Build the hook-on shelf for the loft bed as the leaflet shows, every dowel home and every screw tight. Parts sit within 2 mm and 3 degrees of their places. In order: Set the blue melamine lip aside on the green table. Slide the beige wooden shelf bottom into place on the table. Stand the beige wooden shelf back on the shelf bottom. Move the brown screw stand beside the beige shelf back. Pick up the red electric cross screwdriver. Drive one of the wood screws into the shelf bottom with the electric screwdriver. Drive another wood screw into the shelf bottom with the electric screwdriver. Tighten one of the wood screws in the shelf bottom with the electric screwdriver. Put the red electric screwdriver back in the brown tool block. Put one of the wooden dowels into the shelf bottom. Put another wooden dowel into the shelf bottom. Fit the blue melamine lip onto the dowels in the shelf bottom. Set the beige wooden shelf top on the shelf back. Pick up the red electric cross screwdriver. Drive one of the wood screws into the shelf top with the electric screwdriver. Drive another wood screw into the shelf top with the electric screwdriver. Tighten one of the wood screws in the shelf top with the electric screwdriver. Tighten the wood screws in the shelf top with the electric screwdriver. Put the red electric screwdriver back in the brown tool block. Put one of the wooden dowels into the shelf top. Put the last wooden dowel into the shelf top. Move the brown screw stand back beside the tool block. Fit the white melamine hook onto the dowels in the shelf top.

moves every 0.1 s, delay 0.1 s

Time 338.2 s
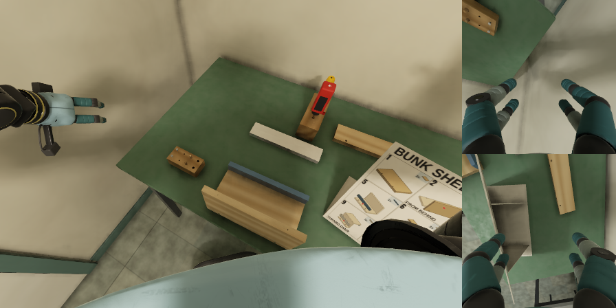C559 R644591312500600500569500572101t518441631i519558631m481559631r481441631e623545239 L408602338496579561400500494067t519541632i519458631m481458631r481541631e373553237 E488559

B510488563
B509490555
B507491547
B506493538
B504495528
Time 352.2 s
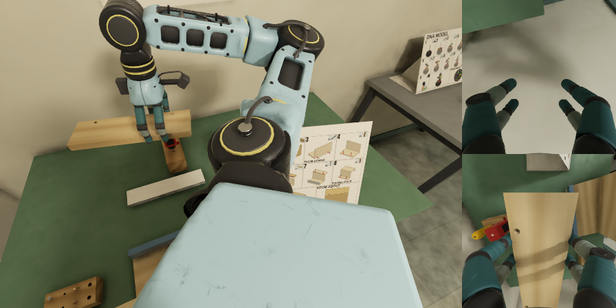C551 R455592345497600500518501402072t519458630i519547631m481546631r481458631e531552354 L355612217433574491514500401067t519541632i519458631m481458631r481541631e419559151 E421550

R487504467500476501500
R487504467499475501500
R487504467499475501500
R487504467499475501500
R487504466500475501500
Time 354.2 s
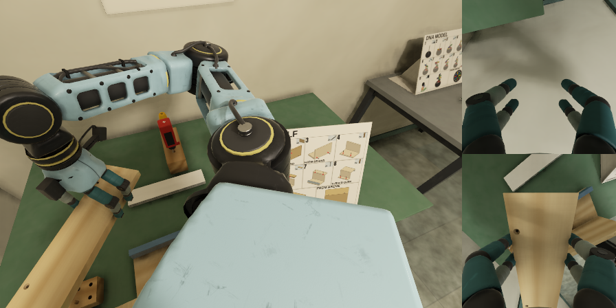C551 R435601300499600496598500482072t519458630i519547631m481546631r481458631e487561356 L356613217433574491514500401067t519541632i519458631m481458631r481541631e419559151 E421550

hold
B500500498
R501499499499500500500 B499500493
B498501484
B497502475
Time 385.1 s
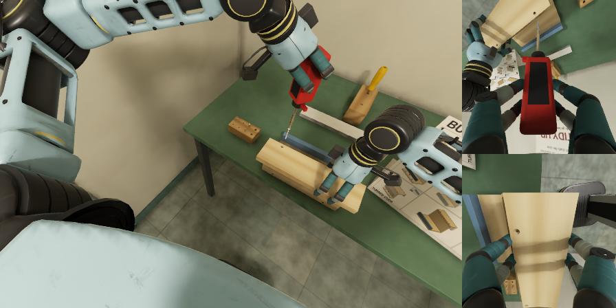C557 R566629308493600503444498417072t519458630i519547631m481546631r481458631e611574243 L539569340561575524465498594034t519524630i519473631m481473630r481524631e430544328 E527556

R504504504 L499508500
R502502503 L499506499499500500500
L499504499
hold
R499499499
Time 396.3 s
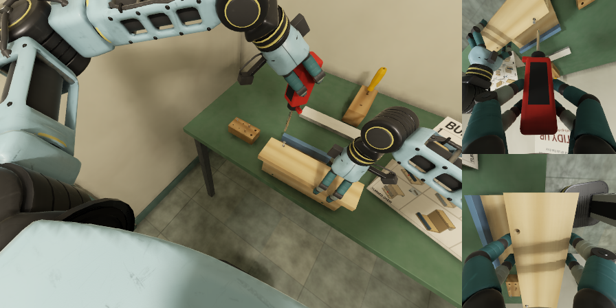C557 R567632311493600503444499417077t519456630i519549631m481549631r481456631e610575244 L537574344561575524465499594034t519524631i519474631m481473630r481524631e428548328 E527556

Rt500480499i500517499m500517499r500482499 L466531549i501552463m501551460r501449462
Rt500487500i500511500m500510500r500487500 L466531550i501552463m501551460r501449462e482512492
Rt500495500i500503500m500502500 L467531550i501552463m501551460r501449462
R500496498t500501501i500497500 L467531551i501552462m501551460r501449461
R499489498 L467531551i501552462m501551460r501449461
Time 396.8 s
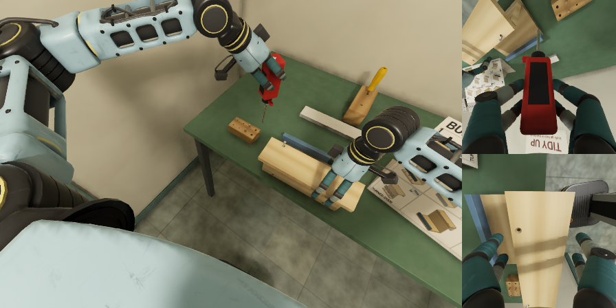C557 R567631311493600503444499417109t519438630i519563631m481563631r481440631e610575243 L524586365561575523465499594034t519524631i519474631m481473630r481524631e419553324 E527556

R499481497i500498500 L467531551i501552463m501551460r501449462
R499474497 L467533550i501552463m501551460r501449462
R499472497 L468533548i501552463m501551460r501449462
R500475498 L471533546501499500500i501552462m501551460r501449461
R500483498 L479532537i501552462m501551460r501449461
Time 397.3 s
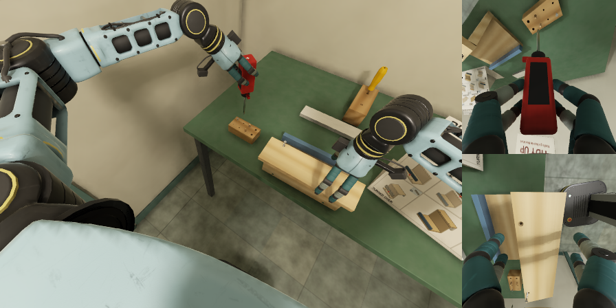C557 R567623310493600504444499417104t519440631i519560631m481560631r481439631e611572244 L511601387561575523465499594034t519524631i519474631m481473630r481524631e418559324 E527556

L490532524i501552462m501551460r501449461e516511507
L500528512i501552463m501551460r501449462
R501498498 L504522504i501552463m501551460r501449462
L505513500i501552462m501551460r501449461
L503506498i501552462m501551460r501449461
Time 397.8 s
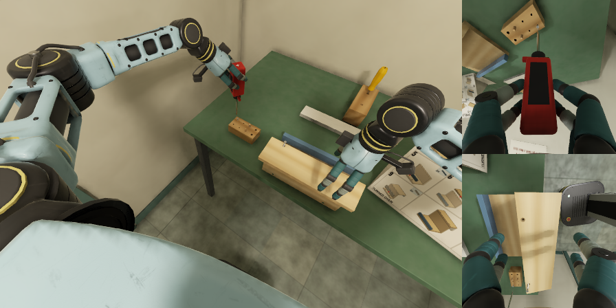C557 R567619310493600503444499417104t519440631i519560631m481560631r481439631e611571244 L506614398562575524465499594034t519524631i519474631m481474630r481524631e423564325 E527556

Li501552462m501551460r501449461
Li501552463m501551460r501449462
Li501552462m501551460r501449461
Li501552462m501551460r501449461
Li501552462m501551460r501449461
Li501552462m501551460r501449461
L501497497i502552462m501551460r501449461
R501500498 Li502552462m501551460r501449461
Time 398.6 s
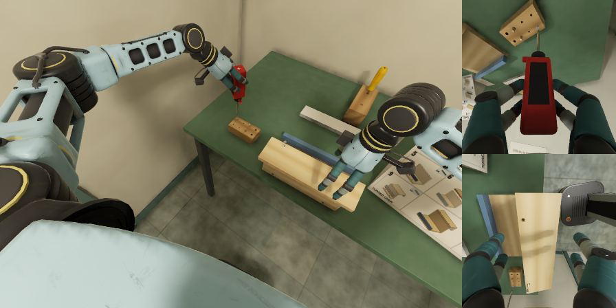C557 R567619310493600503444499417104t519440631i519560631m481560631r481439631e611571244 L507616398561575524465498594034t519524631i519474631m481473630r481524631e423565326 E527556

Li502552462m501551460r501449461
Li502552462m501551460r501449461
Li502552462m501551460r501449461
Li502552462m501551460r501449461
Li502552462m501551460r502449461
Li502552462m501551460r502449461
L500499498i502552462m501551460r502449461
L500500498i502552463m501551460r502449461
L500502497i502552463m501551460r502449461
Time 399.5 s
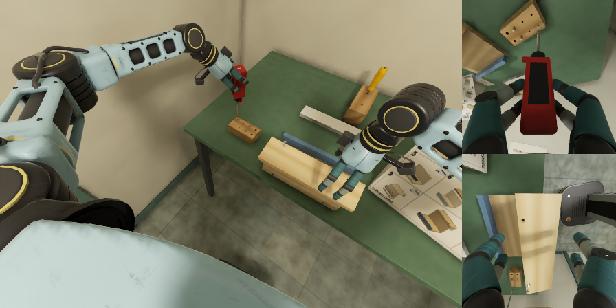C557 R567619310493600503444499417104t519440631i519560631m481560631r481439631e611571244 L507616398561575524465498594034t519524631i519474631m481473630r481524631e423565326 E527556

L501503497i502552462m501551460r502449461
L501503497i502552462m501551460r502449461
Li502552463m501551460r502449461
Li502552463m501551460r502449461
L500499498i502552463m501551460r502449461
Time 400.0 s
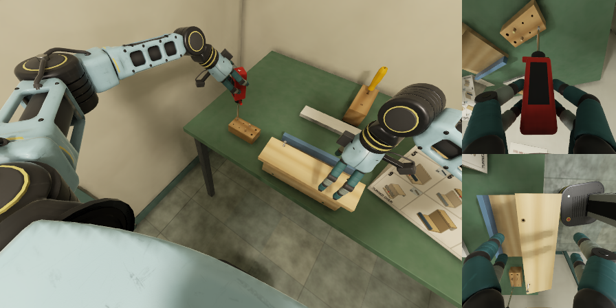C557 R567619310493600503444499417104t519440631i519560631m481560631r481439631e611571244 L507618397561575524465498594034t519524631i519474631m481473630r481524631e423566325 E527556

Li502552463m501551460r502449461
Li502552463m501551460r502449461
Li502552463m501551460r502449461
Li502552463m501551460r502449461
Li502552463m501551460r502449461
L500498499i502552463m501551460r502449461
L500499499i502552463m501551460r502449461
L500500499i502552463m501551460r502449461
L500501499i502552463m501551460r502449461
L500502498i502552463m501551460r502449461
L501503498i502552463m501551460r502449461
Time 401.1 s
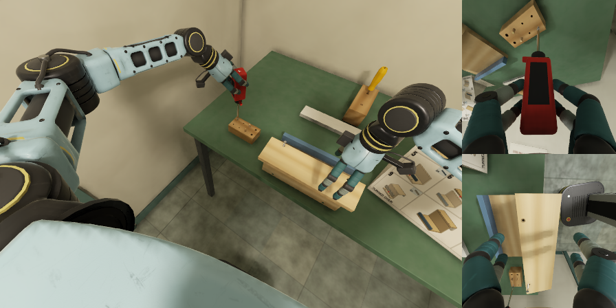C557 R567619310493600503444499417104t519440631i519560631m481560631r481439631e611571244 L507618398561575524465498594034t519524631i519474631m481473630r481524631e424566326 E527556

Li502552463m501551460r502449461
L500499498i502552463m501551460r502449461
L500495499i502552463m501551460r502449461
L500489499i502552463m501551460r502449461
L500483499i502552463m501551460r502449461
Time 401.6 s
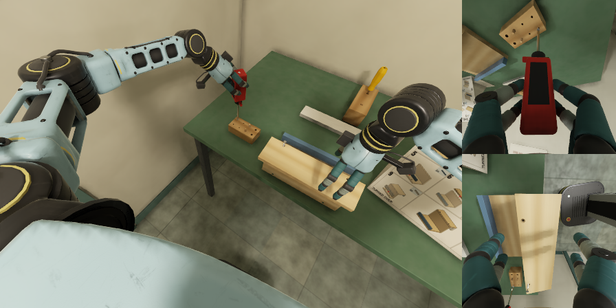C557 R567619310493600503444499417104t519440631i519560631m481560631r481439631e611571244 L507619398561575524465498594034t519524631i519474631m481473630r481524631e424566326 E527556

L499477498i502552463m501551460r502449461
R500499498 L499475497i502552463m501551460r502449461
L500472498i502552463m501551460r502449461
L501472498i502552463m501551460r502449461
L501473499i502552463m501551460r502449461
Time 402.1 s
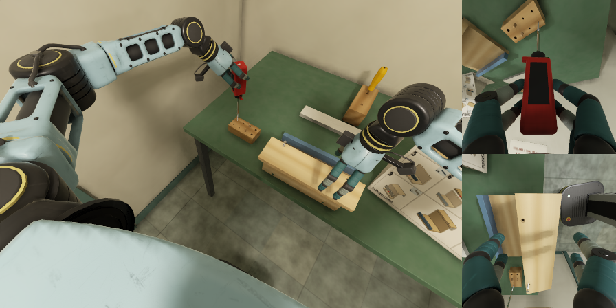C557 R567619310493600503444499417104t519440631i519560631m481560631r481439631e611571244 L507610398561575525465498593034t519524631i519474631m481473630r481524631e423563326 E527556

L500476498i502552463m501551460r502449461e502490502
L500482498i502552463m501551460r502449461
Li502552463m501551460r502449461
Li502552463m502551460r502449461
Li502552463m502551460r502449461
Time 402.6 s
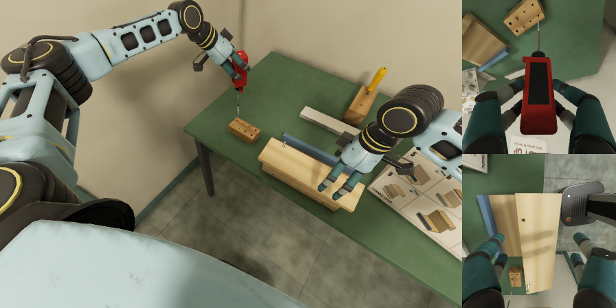C557 R567620310493600503444499417104t519440631i519560631m481560631r481439631e611571244 L507603398561575524465498594034t519524631i519474631m481473630r481524631e422561326 E527556

Li502552463m502551460r502449461
Li502552463m502551460r502449461
R502499497t500505500i500495500m500496500r500505500 L502497496i502552463m502551460r502449461
R510498490502499499500 L509492489i502552463m502551460r502449461
R521497482503498498500t500511500i500489500m500489500r500511500 L520486479i502552463m502551460r502449461
R535495471505497497500t500510500i500494500m500489500r500511500 L534478467i502552463m502551460r502449461
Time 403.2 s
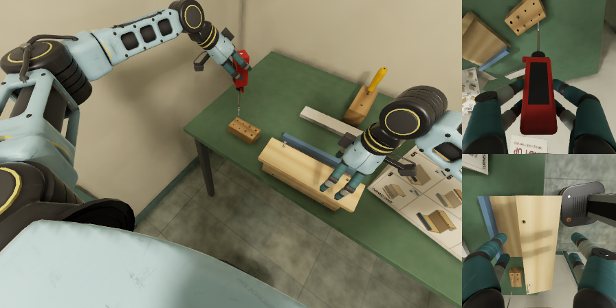C557 R569620309494600504444500417095t519444631i519556631m481557631r481444631e612571243 L509602396561575525465498593034t519524631i519474631m481473630r481524631e423561325 E527556

R545493463506496496500t500510500i500489500m500489500r500511500 L544473458t499464484i502552463m502551460r502449461e508488504
R552494458507495496500t500510500i500488500m500489500r500511500e523488438 L550470454i502552463m502551460r502449461
R554496456507495496500t500505500i500491501m500493500r500507500 L551470453i502552463m502551460r502449461
R554501456507495496500t500519498i500471497m500472497r500529497 L549471453t500464483i502552463m502551460r502449461
R552506456507495495500t500505500i500495500m500492500r500509500 L547472453i502552463m501551460r502449461
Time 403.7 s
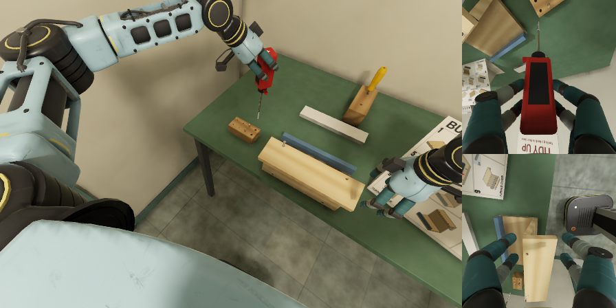C557 R588617294498599514449511414065t519459631i519541631m481541632r481459631e621567221 L527591380561575525464498593034t518525631i519474631m481473630r481524631e425555327 E527556

R551511456507495495500t500505500i500496500m500495500r500504500 L545472453i502552463m501551460r502449461
R549515457507495495500t500501500i500499500m500499500r500501500 L545472452i502552463m501551460r502449461e530484506
R549518458507495495500i500497500m500498500r500501500 L545473451i502552463m501551460r502449461
R547520461507496495500t500501500i500499500m500500499r500500499 L544474450i502552463m501551460r502449461
R541519466506496496500i500502500m500502500r500497500 L544474449i502552463m501551460r502449461
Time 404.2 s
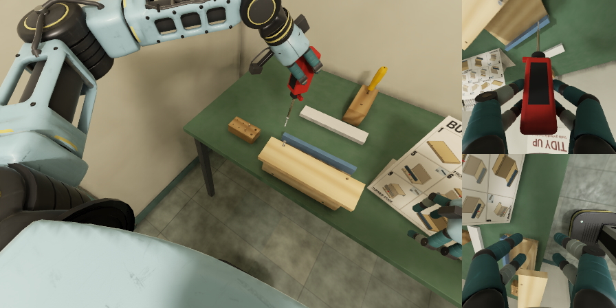C557 R609623277504597524457524413045t519468631i519530631m481530631r481471631e620560191 L546580360561575525464498593034t518524631i519474631m481473630r481524631e436549330 E527556

R532516473505497497500 L543473449500501499500i502552463m501551460r502449461e540480500
R519510483503498498500 L542474448i502552463m501551460r502449461
R509504491 L541475447i502552463m501551460r502449461
L539477445i502552463m501551460r502449461
R499499499 L537479443i502552463m501551460r502449461
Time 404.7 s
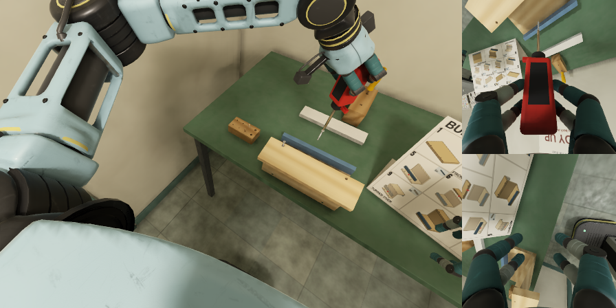C557 R620629269506595530461530413047t519468631i519532631m481532631r481468631e615554179 L565570339561575524465498594034t518524631i519474631m481473630r481524631e453542330 E527556

L532484439i502552463m501551460r502449461e542481486
L527489439i502552463m501551460r501449461
L518501448i502552463m501551460r501449461
L510512463i502552463m501551460r501449461
L503517480i502552463m501551460r501449461
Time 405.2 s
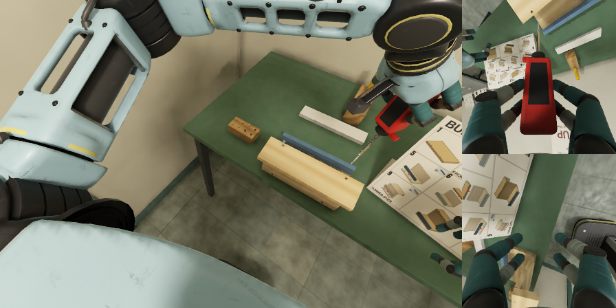C557 R620628269506595530461530413047t519468631i519532631m481532631r481468631e615554179 L577566316561575525465498594034t518524631i519474631m481473630r481524631e469534325 E527556

L500516492i501552463m501551460r501449461
L498510498i501552463m501551460r501449461
Li501552463m501551460r501449461
Li501552463m501551460r501449461
Li501552463m501551460r501449461
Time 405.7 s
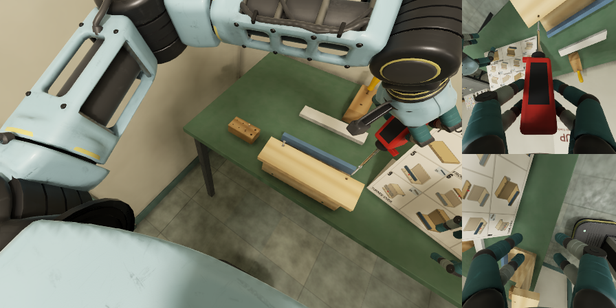C557 R620628269506595530461530413047t519468631i519532631m481532631r481468631e615554179 L578572312562575524465498594034t518524631i519474631m481473630r481524631e472536325 E527556

Li501552463m501551460r501449461
Li501552463m501551460r501449461
Li501552463m501551460r501449461
Li501552463m501551460r501449461
R497499500 L496499501i501552463m501551460r501449461
R497499501 Li501552463m501551460r501449461
L496499501i501552463m501551460r501449461
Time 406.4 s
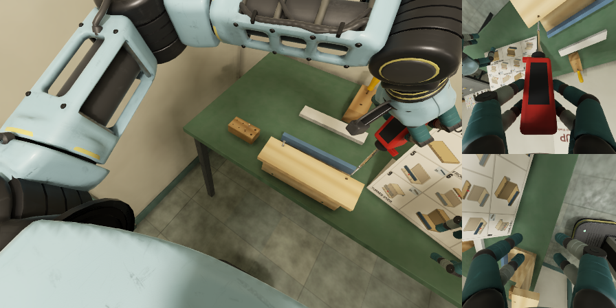C557 R619628269506595530461530413047t519468631i519532631m481532631r481468631e615554179 L578572313562575524465498594034t518524631i519474631m481473630r481524631e471536325 E527556

Li501552463m501551460r501449461
hold
R498499499
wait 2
R500500502502500500500
R503501510505500499500
R507503521511499498500
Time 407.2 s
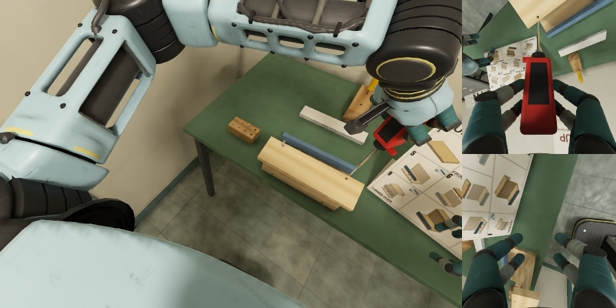C557 R619628270506595530461530413047t519468631i519532631m481532631r481468631e615554179 L578572313562575524465498594034t518524631i519474631m481473630r481524631e471537325 E527556

R510504532517499496500
R513504542523497495500
R513503550529495494500
R511500555534492494500
R504498555538489495500
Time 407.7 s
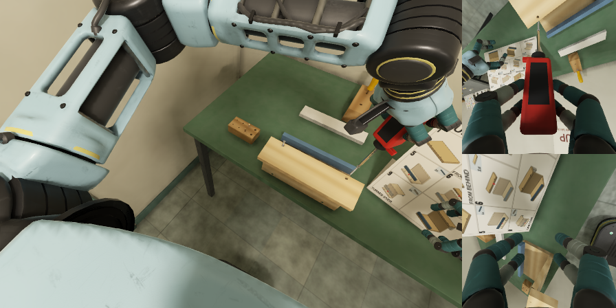C557 R624630284509585552465552422048t519468631i519532631m481532631r481468631e617557183 L578572313562575524465498594034t518524631i519474631m481473630r481524631e471537325 E527556

R494496550540484496500
R484494541540479496500
R476493527539474494500
R469495512537469493500e500525513
R461500495534466494500
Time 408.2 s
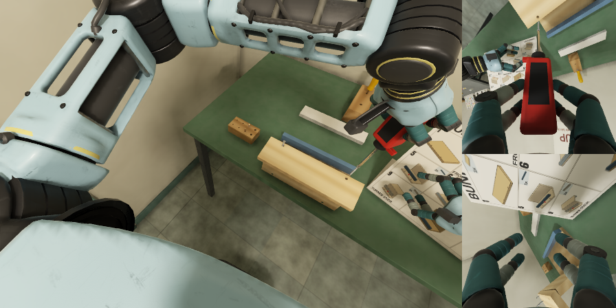C557 R622628305495545589484588455048t519468631i519532631m481532631r481468631e619564190 L577572313562575524465498594034t518524631i519474631m481473630r481524631e471536325 E527556

R452506480529463496500
R448511467523463499500
R450514459518465501500e495523508
R456515456513468502500
R464514459509473503500
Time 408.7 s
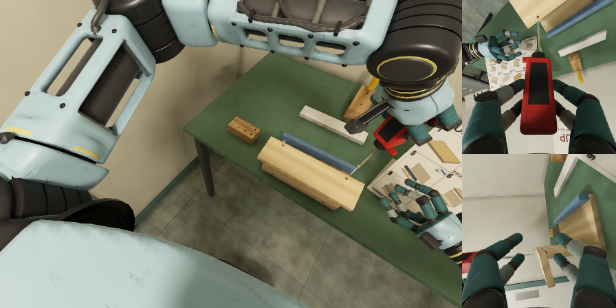C557 R603629299452510587503600491048t519468631i519532631m481532631r481468631e618573194 L577572313562575524465498594034t518524631i519474631m481473630r481524631e471536325 E527556

R473511466506479503500
R483506478504487502500
R491502488502493501500
hold
hold
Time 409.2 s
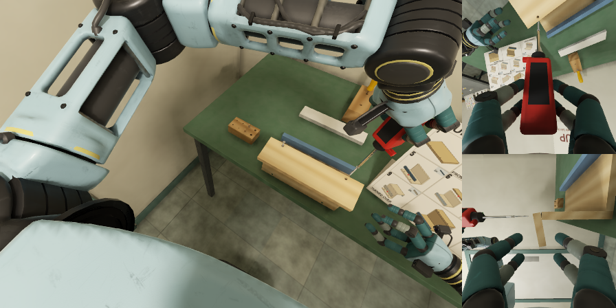C557 R592634286430500572501600501048t519468631i519532631m481532631r481468631e617578195 L577572313562575524465498594034t518524631i519474631m481473630r481524631e471537325 E527556

hold
R498500500
R493500505
R487500510
R479500517
R474500522
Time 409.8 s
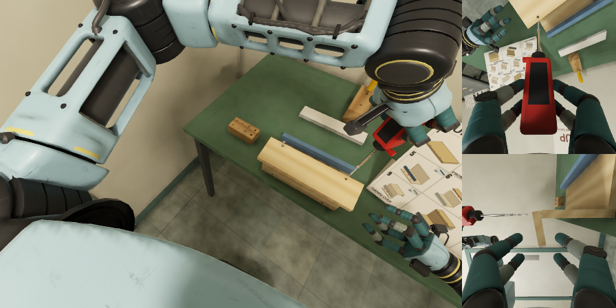C557 R591634287429500571500600501048t519468631i519532631m481532631r481468631e616579196 L577572313562575524465498594034t518524631i519474631m481473630r481524631e471537325 E527556

R473500524
R475499522
R479499518
R484499514
R487499510
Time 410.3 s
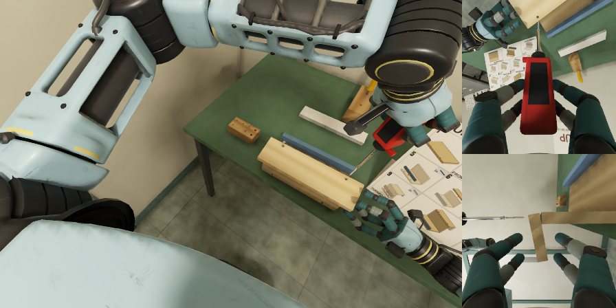C557 R581634296429500571500600501048t519468631i519532631m481532631r481468631e616583200 L578572313562575524465498594034t518524631i519474631m481473630r481524631e471537325 E527556

R490499508
hold
hold
hold
Rt500505500i500495500m500495500r500505500
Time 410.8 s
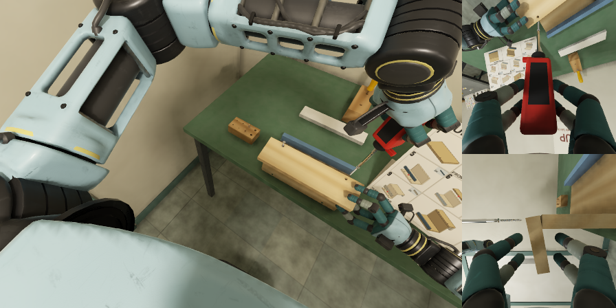C557 R578634300429500571500600501048t519468631i519532631m481532631r481468631e615585201 L578572313562575524465498594034t518524631i519474631m481473630r481524631e471537325 E527556

R498499499500499500500
Rt500505500i500495500m500495500r500505500
Rt500505500i500495500m500495500r500505500
Rt500505500i500495500m500495500r500505500
Rt500505500i500495500m500495500r500505500
